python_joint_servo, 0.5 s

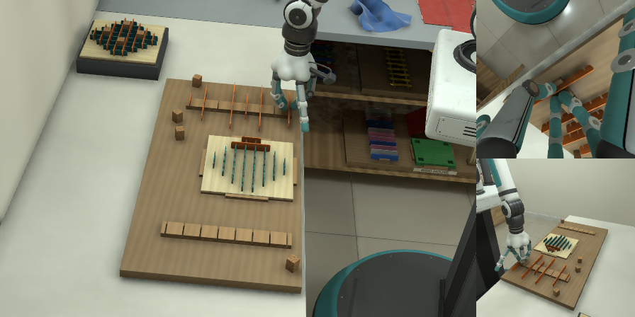R joints 6 33 126 0 21 -17, 466 -40 54, 0 0 -100, 98 19 0, 9, tips 0 -12 147, 113 -37 129, 7 10 147, -8 10 147, -112 -36 129. Torso joints 710. Camera 292 1443 1068, 15 -77 -63, -97 -25 7
arm.servo_j([0.101, 0.581, 2.198, 0.005, 0.358, -0.294])
arm.gripper.move(0.009)
arm.move_thumb(0.000, -0.012, 0.147)
arm.move_index(0.113, -0.037, 0.129)
arm.move_middle(0.007, 0.010, 0.147)
arm.move_ring(-0.008, 0.010, 0.147)
arm.move_little(-0.112, -0.036, 0.129)
torso.move(0.710)

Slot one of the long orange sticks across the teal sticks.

arm.servo_j([0.101, 0.591, 2.196, 0.004, 0.350, -0.296])
arm.gripper.move(0.005)
arm.move_thumb(0.000, -0.009, 0.147)
arm.move_index(0.112, -0.037, 0.129)
arm.move_middle(0.005, 0.008, 0.147)
arm.move_ring(-0.006, 0.008, 0.147)
arm.move_little(-0.112, -0.036, 0.130)
